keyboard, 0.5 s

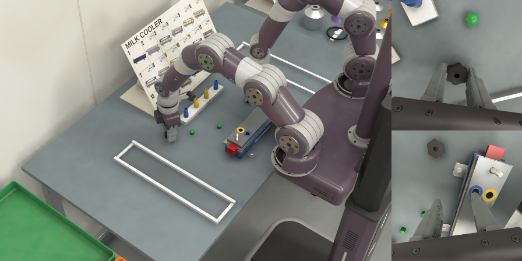R 202 1345 1402, 0 100 -1, 98 0 -21, 48. L -88 1417 1302, 0 100 0, 39 0 -92, 34. Base. Camera 1445, 0 73 68, 100 0 0

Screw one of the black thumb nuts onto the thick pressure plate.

R> a7 f49 w79 q31 L> d89 r52 s24 q30 x12
